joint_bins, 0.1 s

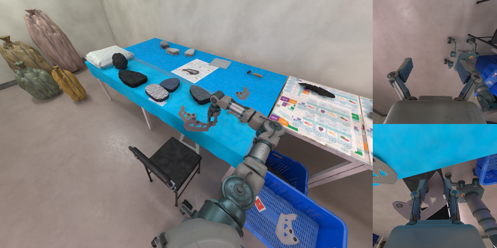R joints 93 94 -84 93 91 -92 98, 370 -614 878, -1 1 -100, -99 16 1, 39. L joints 93 73 -61 100 93 -114 27, 445 446 1001, 0 0 -100, 0 -100 0, 96. Torso joints 258. Base. Head -48 50. Camera 114 -58 1556, 43 -48 -77, -74 -67 0

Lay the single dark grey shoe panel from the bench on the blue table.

125 129 128 115 128 132 129 79 128 128 128 128 128 128 128 255 128 128 128 128 128 128
